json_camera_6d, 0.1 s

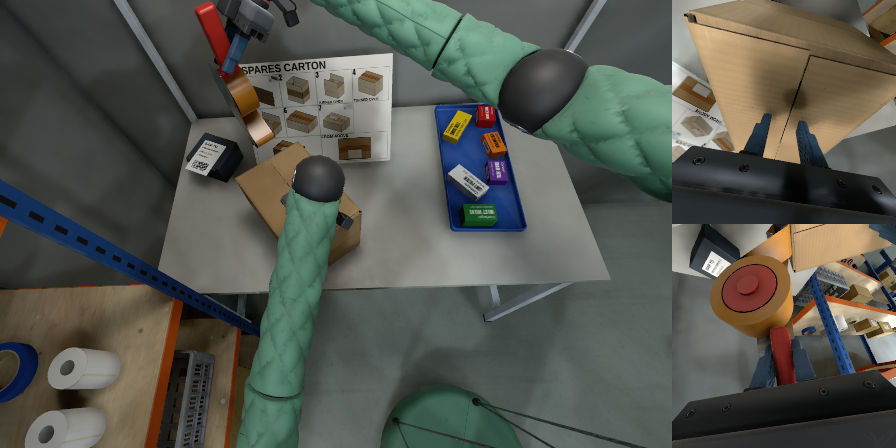R -217 -316 639, -53 73 43, 61 68 -41, 22. L -69 -51 740, -19 9 98, -82 54 -21, 36. Base. Camera 845, -6 -44 -90
{"right": {"position": [-0.217, -0.316, 0.639], "rotation": [0.593, -0.039, 0.805, 0.605, 0.680, -0.413], "gripper": 0.022}, "left": {"position": [-0.069, -0.051, 0.740], "rotation": [0.545, 0.838, 0.033, -0.816, 0.540, -0.206], "gripper": 0.036}, "base": [0.000, 0.000, 0.000]}

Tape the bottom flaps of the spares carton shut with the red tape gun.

{"right": {"position": [-0.236, -0.319, 0.642], "rotation": [0.611, -0.012, 0.792, 0.593, 0.670, -0.447], "gripper": 0.000}, "left": {"position": [-0.069, -0.045, 0.749], "rotation": [0.546, 0.837, 0.025, -0.816, 0.539, -0.208], "gripper": 0.036}, "base": [0.000, 0.000, 0.001]}
